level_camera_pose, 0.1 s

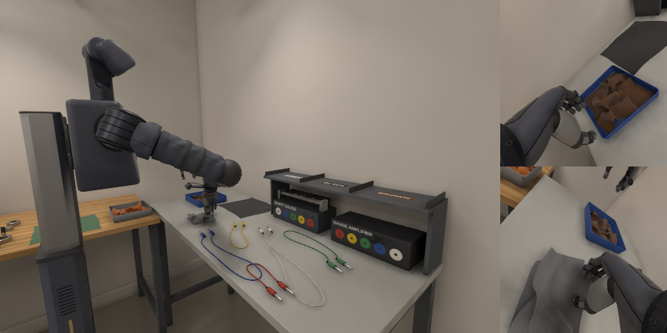R -227 412 1149, 0 100 0, -26 0 97, 40, tips 15 19 124, 21 75 126, 4 75 125, -13 75 122, -28 76 109. L -390 279 1445, 0 100 0, -89 0 -45, 50, tips 15 -14 125, 21 -79 125, 4 -79 125, -12 -80 122, -28 -82 109. Base. Camera 432, 0 15 99, 100 2 0
R443603537500600500474500597040t500500500i500500500m500500500r500500500l500500500 L402570611500600500411500455050t500500500i500500500m500500500r500500500l500500500 B500500500

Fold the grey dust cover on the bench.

R443605538501600500474500597041
